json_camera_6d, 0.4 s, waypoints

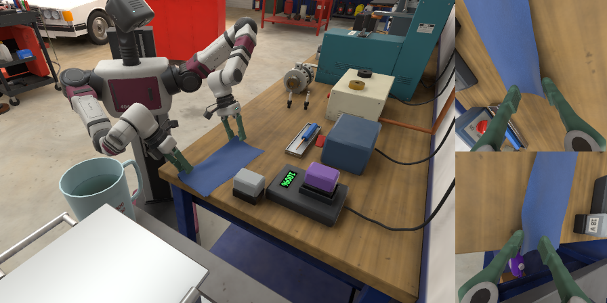R -136 50 833, 53 68 51, 66 4 -75, 27. L 34 -55 978, 30 91 30, -66 -3 75, 40. Camera 1453, 0 -81 -59
{"right": {"position": [-0.136, 0.050, 0.833], "rotation": [0.530, -0.734, 0.425, 0.661, 0.044, -0.749], "gripper": 0.027}, "left": {"position": [0.034, -0.055, 0.978], "rotation": [-0.692, 0.421, -0.586, -0.656, -0.027, 0.754], "gripper": 0.040}}

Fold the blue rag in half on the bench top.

{"right": {"position": [-0.170, 0.018, 0.811], "rotation": [0.467, -0.802, 0.373, 0.642, 0.017, -0.766], "gripper": 0.040}, "left": {"position": [0.023, -0.089, 0.965], "rotation": [-0.675, 0.462, -0.576, -0.652, -0.006, 0.759], "gripper": 0.080}}
